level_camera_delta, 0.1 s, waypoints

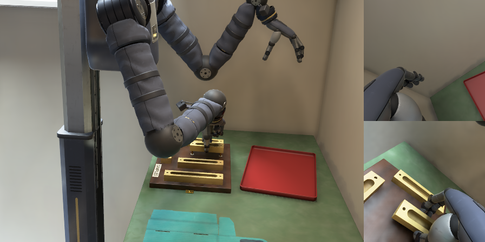R 107 630 1462, 0 100 1, 8 -1 100, 29, tips 15 25 124, 24 69 125, 6 69 125, -10 42 56, -22 42 51. L 361 352 1607, 0 100 0, -100 0 8, 96, tips 15 12 123, 21 -106 124, 4 -106 125, -13 -107 122, -28 -104 102. Camera 683, 1 35 94, 100 -4 0

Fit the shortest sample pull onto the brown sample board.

R500510500500500500486t502519495i499491498m500490497r500500500l500500500 L500500500
